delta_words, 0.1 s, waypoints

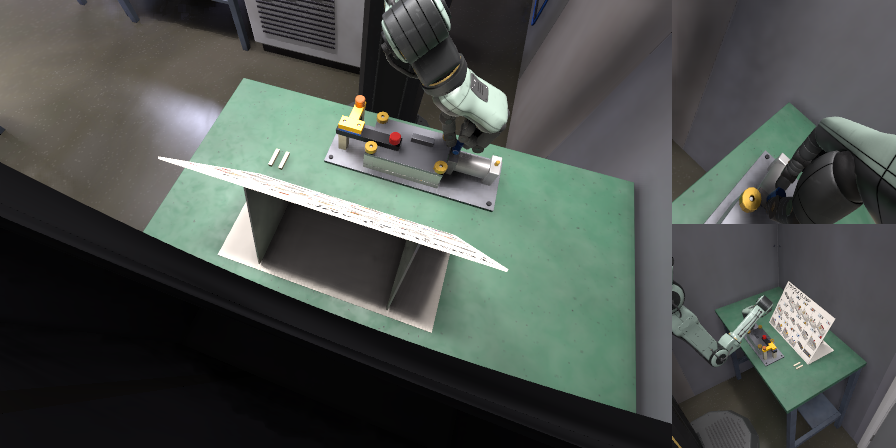R 233 496 389, 4 100 -1, 98 -4 -21, 2, tips 21 41 148, 21 71 150, 8 54 76, -13 52 68. Base. Camera 1405, -1 92 40, 100 1 0

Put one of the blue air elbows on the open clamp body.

R right 0 tipaway 0 close 1t500511497i502488495m500500501r500500500 B499500500
